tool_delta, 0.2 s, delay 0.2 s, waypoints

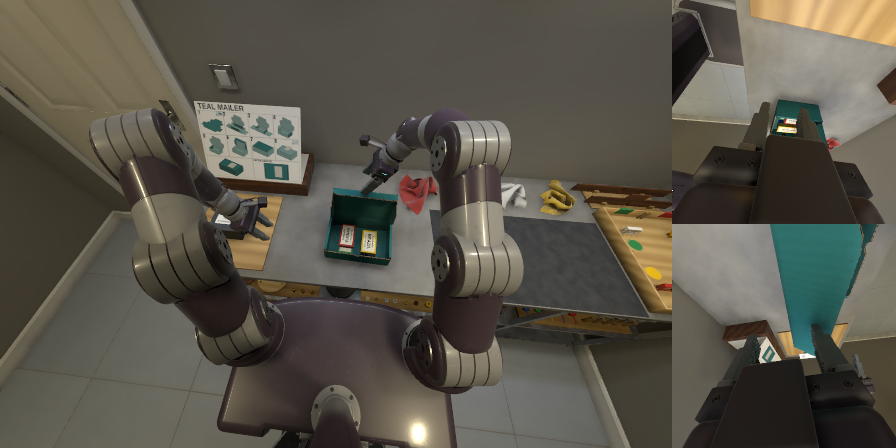R 103 584 535, -41 91 12, -14 6 -99, 75. L -229 661 386, 38 92 4, 10 -8 99, 40. Base. Head 6 58. Camera 859, 0 85 53, 100 0 0

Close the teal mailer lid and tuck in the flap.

R516543534505495496474 L500500500501500500500 B500500500
